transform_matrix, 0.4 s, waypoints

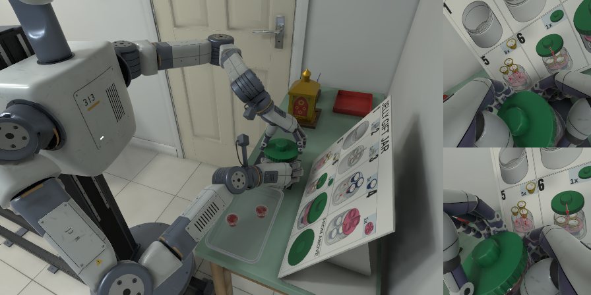R 569 121 48, 8 88 -46, 100 -9 1, 87, tips 15 -8 124, 20 95 125, 4 94 125, -13 88 122, -27 90 109. L 569 144 86, 0 -1 -100, -100 -2 0, 96, tips 13 11 123, 20 -101 124, 4 -100 125, -13 -93 121, -28 -93 108. Base. Camera 568 -510 602, -22 76 -61, 97 22 -8
right matrix: 0.034 0.996 0.083 0.569 0.461 -0.090 0.883 0.121 0.887 0.008 -0.462 0.048; gripper: 0.087; thumb: 0.015 -0.008 0.124; index: 0.020 0.095 0.125; middle: 0.004 0.094 0.125; ring: -0.013 0.088 0.122; little: -0.027 0.090 0.109
left matrix: 0.018 -1.000 -0.002 0.569 -1.000 -0.018 -0.008 0.144 0.008 0.002 -1.000 0.086; gripper: 0.096; thumb: 0.013 0.011 0.123; index: 0.020 -0.101 0.124; middle: 0.004 -0.100 0.125; ring: -0.013 -0.093 0.121; little: -0.028 -0.093 0.108
base: 0.000 0.000 0.000

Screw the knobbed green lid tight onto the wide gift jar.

right matrix: 0.020 0.998 0.052 0.569 0.460 -0.055 0.886 0.124 0.888 0.006 -0.461 0.048; gripper: 0.072; thumb: 0.010 0.028 0.126; index: 0.021 0.071 0.126; middle: 0.004 0.083 0.124; ring: -0.013 0.086 0.122; little: -0.027 0.091 0.108
left matrix: -0.088 -0.996 0.010 0.567 -0.996 0.088 -0.012 0.141 0.011 -0.011 -1.000 0.081; gripper: 0.081; thumb: 0.002 -0.030 0.125; index: 0.022 -0.074 0.126; middle: 0.005 -0.085 0.125; ring: -0.011 -0.089 0.121
